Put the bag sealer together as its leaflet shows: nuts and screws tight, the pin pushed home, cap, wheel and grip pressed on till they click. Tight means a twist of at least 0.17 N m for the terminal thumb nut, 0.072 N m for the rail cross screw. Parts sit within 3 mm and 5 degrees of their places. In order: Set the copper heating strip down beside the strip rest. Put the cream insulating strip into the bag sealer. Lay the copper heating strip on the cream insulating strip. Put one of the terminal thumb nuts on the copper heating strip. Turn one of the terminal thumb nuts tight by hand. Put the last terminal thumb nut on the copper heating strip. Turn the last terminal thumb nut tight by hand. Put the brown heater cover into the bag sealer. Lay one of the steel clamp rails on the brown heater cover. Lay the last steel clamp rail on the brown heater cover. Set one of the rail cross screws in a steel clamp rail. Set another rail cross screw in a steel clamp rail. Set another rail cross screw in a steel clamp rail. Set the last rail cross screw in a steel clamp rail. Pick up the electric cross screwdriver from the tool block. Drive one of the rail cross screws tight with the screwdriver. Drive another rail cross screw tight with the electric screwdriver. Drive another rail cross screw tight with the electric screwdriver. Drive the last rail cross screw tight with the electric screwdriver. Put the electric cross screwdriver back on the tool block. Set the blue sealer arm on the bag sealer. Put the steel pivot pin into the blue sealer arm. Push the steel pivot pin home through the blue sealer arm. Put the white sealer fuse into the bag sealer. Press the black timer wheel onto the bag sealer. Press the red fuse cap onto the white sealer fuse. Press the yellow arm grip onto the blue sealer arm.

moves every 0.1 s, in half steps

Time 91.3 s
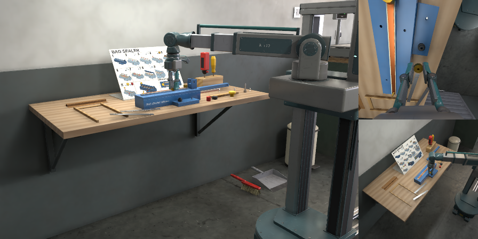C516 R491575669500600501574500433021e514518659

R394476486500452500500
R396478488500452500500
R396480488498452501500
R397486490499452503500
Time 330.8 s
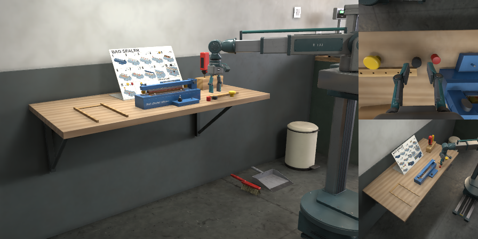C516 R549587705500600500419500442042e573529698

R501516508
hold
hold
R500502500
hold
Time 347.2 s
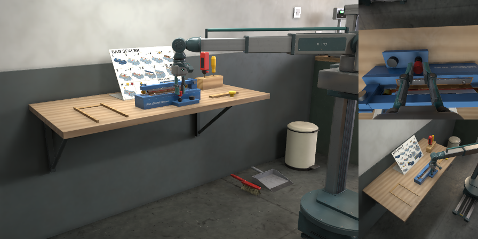C516 R502582674501600500418501443021e526525671

R500512500
R500512500
R500512500
R500512500
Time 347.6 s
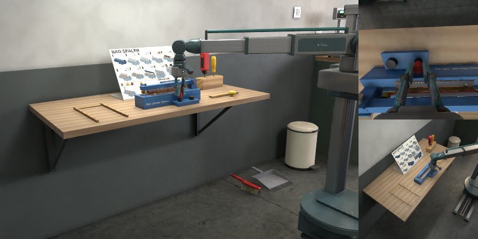C516 R502584674501600500418501443021e526526671

R500512500
hold
hold
hold
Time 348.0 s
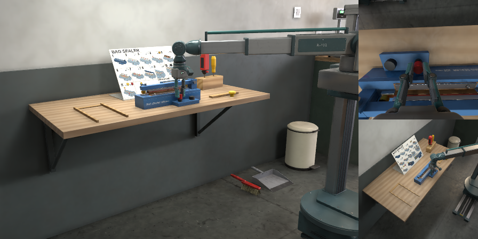C516 R502586673501600500418501443021e526528671

hold
R500504500
R500506500
R500510500
R501510502
R500512500
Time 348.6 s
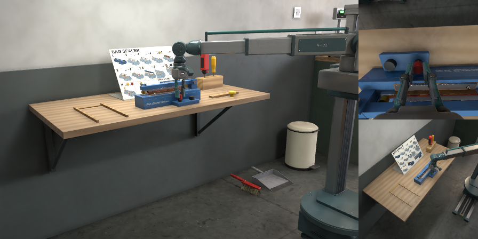C516 R502586673500600500418500443021e526528671

R500514500
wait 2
R500508500
R501506502
R501502502
R500498500
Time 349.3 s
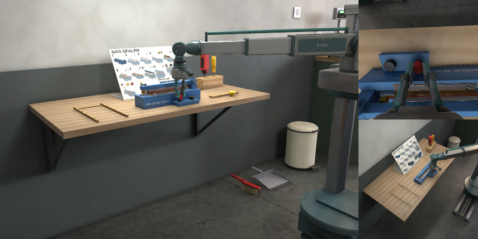C516 R502586673500600500418500443021e526528671

hold
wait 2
R501498502500500500514
R501498502500500500510
hold
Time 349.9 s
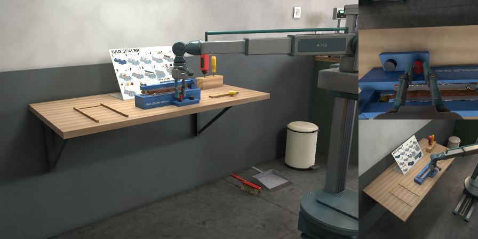C516 R502586674500600500418500443029e527528671

R500498500
hold
hold
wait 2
R503476501
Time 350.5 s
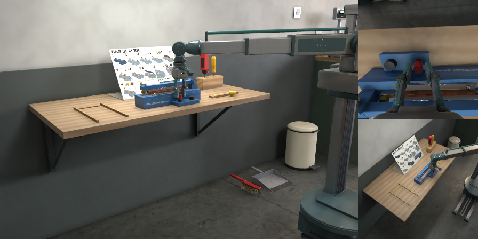C516 R502586673500600500418500443032e526528671

R512452509500500500521
R540440528
R573446551
R601464571
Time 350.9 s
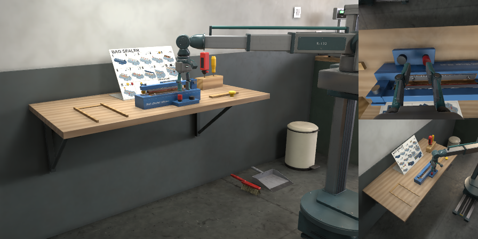C516 R509577678500600500418500443042e531521674

R616478578
R622492582
R625498583
R625504583
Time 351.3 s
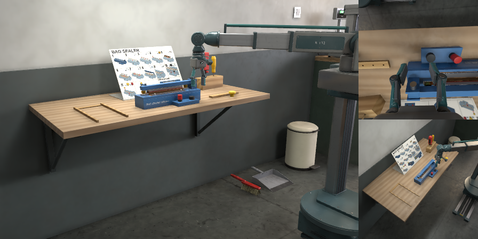C516 R528576691500600500418500443053e550519685

R624508582
R623512580499502498500
R621516578
R621520578
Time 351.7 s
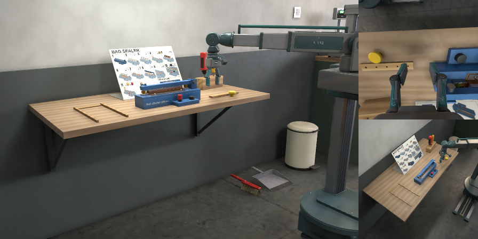C516 R548577704500600499418500443053e569520696

R621522578
R621526578
R616526578
R597528566
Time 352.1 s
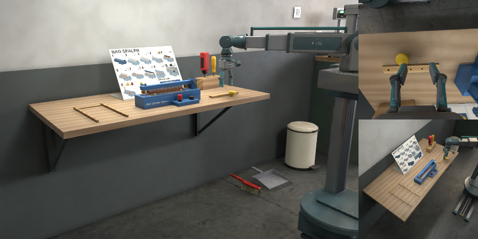C516 R567582717500600499418500443053e588524706

R573526551
R545524531
R522520515
R508514506
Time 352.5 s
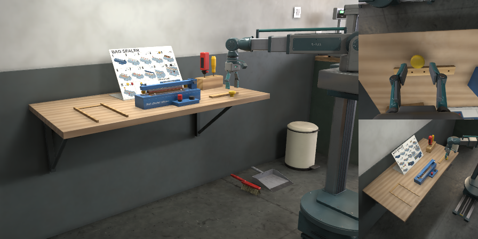C516 R575585722501600499418500443053e597527711

hold
hold
hold
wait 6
R500512500
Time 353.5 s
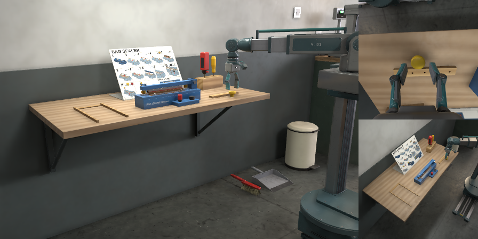C516 R575586722501600500418500443053e597528711

R500526500
R500534500
R502534499
R502526499
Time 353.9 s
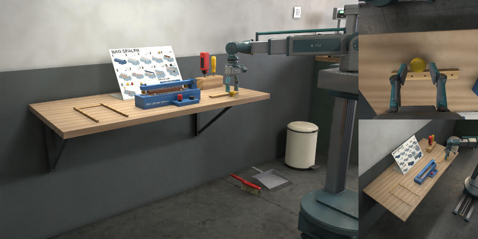C516 R575590722501600500418500443053e597531711

R502518499
hold
hold
hold
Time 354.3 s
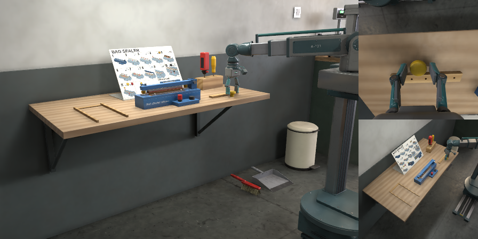C516 R575593722501600500418500443053e597533711

R500500500501500502475
hold
hold
hold
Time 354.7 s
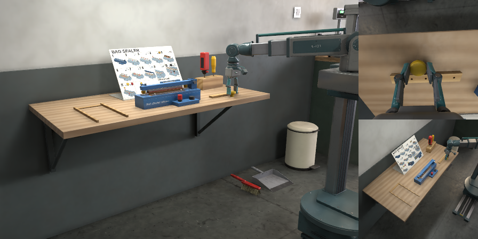C516 R575593722500600500418500443038e597533711

hold
hold
hold
hold
R497474497
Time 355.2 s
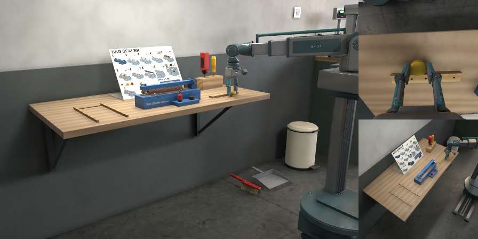C516 R575593722500600500418500443037e597533711

R489446493
R464420483
R439410471
R413414456
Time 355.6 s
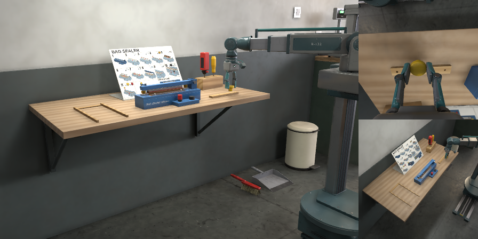C516 R571582720500600500418500443037e593525709

R397422447
R386432442
R382440442
R377448439
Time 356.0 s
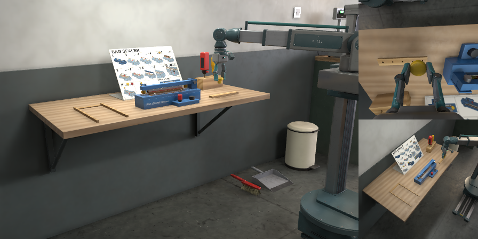C516 R554571711500600500418500443037e577515703

R374456436
R372462437
R371466435
R370470438
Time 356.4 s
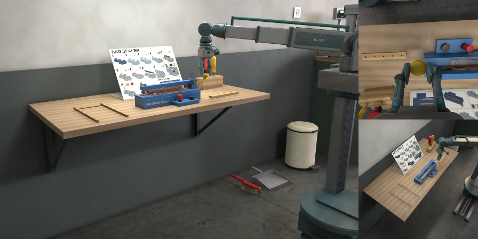C516 R533564701500600500418500443037e557509695

R369474436
R369476434
R369478434
R369480434
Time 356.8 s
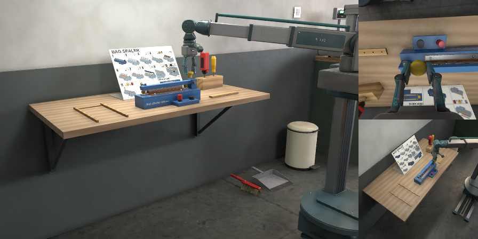C516 R512560691500600500418500443037e536505687

R367482436
R365486435
R365488435
R365492435500498500500
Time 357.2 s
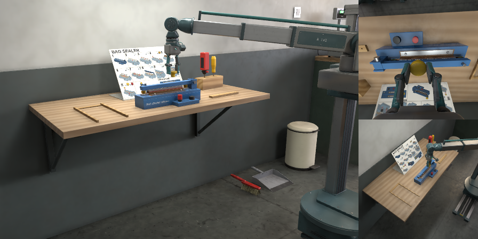C516 R491557681500600500418500443037e515502678

R367496436
R373500439
R383506446
R404510455
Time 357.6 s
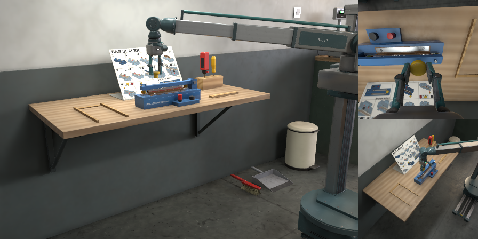C516 R470557671501600500418501443037e494502669

R427512466
R454516478
R475518488
R488518491
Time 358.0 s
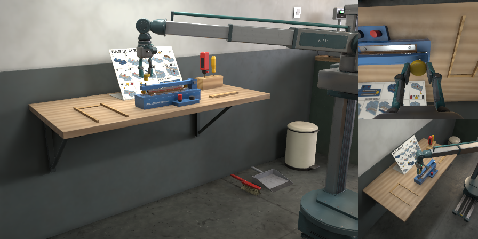C516 R460559667501600500418501443037e485504665

R496514495
hold
hold
hold
hold
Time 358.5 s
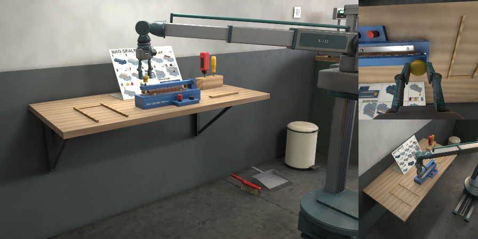C516 R460561666500600500418500443037e484506665

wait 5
R498502501
R498506501
R498508501
R498510501
R498510501
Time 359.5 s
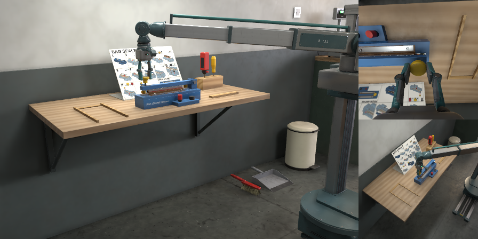C516 R460562666500600500418500443037e484507665

R500510500
R500508500
hold
hold
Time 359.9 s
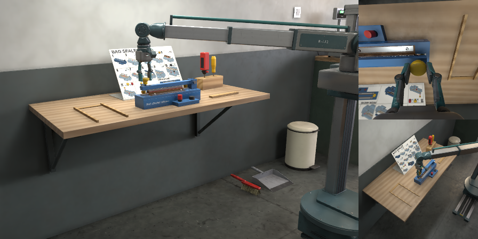C516 R460564666500600500418500443037e484508665

hold
R500504500
R500508500
R500510500
R500512500
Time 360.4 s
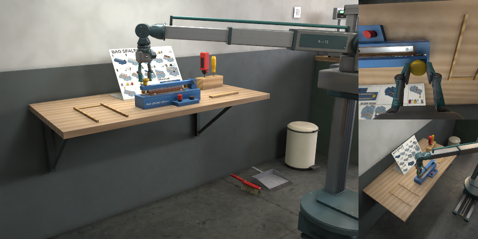C516 R460565666500600500418500443037e484509665

R501510502
R501510502
R501510502
R500512500
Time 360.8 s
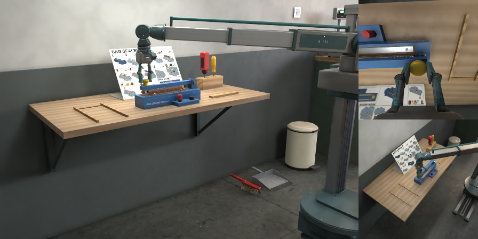C516 R460566666500600500418500443037e484510665

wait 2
R501506502
R501502502
R501498502
R500494500
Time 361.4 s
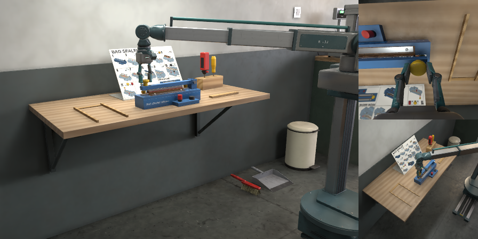C516 R460566666500600500418500443037e484510665

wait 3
R500498500
R500500500
hold
hold
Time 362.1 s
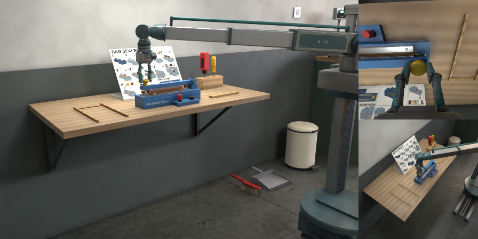C516 R460565666500600500418500443037e484509665

hold
R502498499500500500515
R500498500500500500512
hold
hold
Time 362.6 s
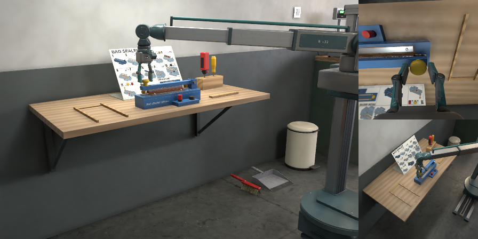C516 R460565666500600500418500443047e484509665

hold
hold
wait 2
R502484499
R502464499
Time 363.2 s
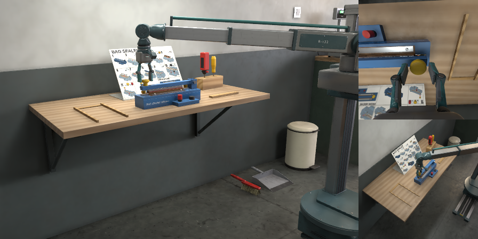C516 R460564666500600500418500443049e484509665

R504446499
R506436500500500500520
R516434498
R530434500
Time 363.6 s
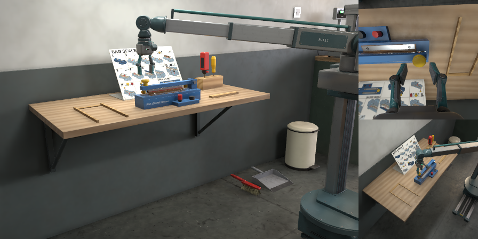C516 R461554666500600500418500443058e485501665

R546430499
R559426500
R568422500
R568422500
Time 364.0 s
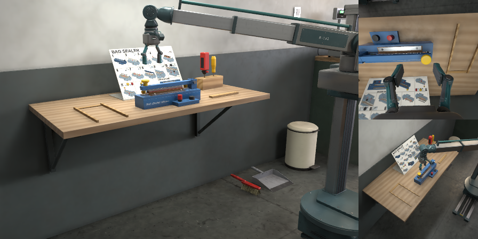C516 R470542666500600500418500443069e493490665

R557434499
R540452501
R523472500
R513484500
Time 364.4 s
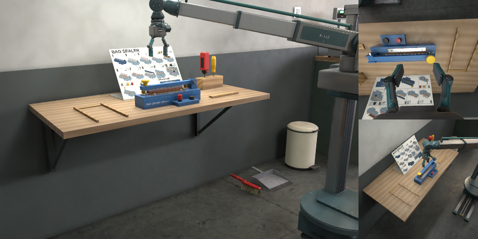C516 R477535666500600500418500443069e501482665

hold
hold
hold
hold
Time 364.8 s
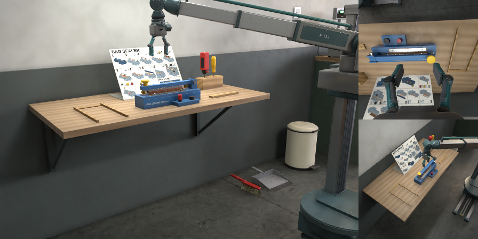C516 R477534666500600500418500443069e501481665

hold
hold
hold
hold
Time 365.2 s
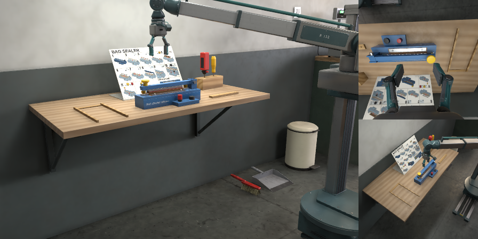C516 R477534666500600500418500443069e501481665

hold
hold
hold
hold
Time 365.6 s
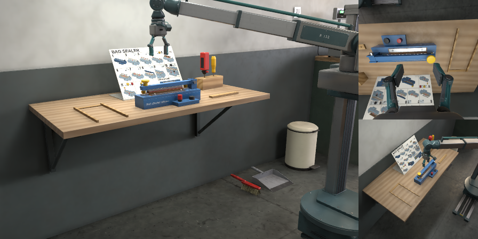C516 R477534666500600500418500443069e501481665

done
